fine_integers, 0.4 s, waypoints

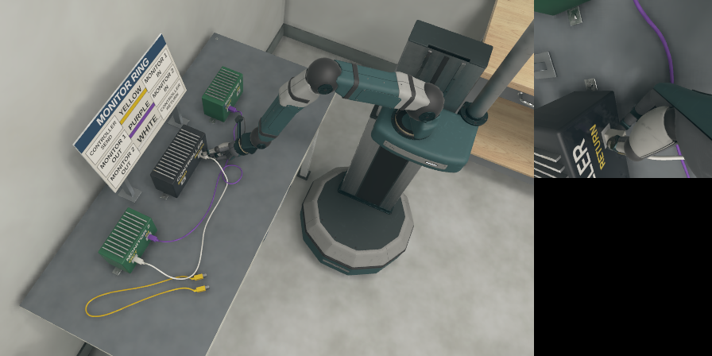R 362 -613 46, 58 -81 -10, -21 -3 -98, 0, tips 16 36 124, 16 58 126, 6 45 63. Base. Camera 1023 -107 1454, -43 -17 -89, -43 90 3
36191,-61255,4621,-8471,19685,-18888,27,1631,3631,12436,1557,5833,12642,636,4484,6303,0,0,0

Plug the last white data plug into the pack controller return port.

36297,-60853,4580,-8531,19438,-19008,0,1716,5233,11890,1912,3887,11894,633,4487,6294,0,0,-20
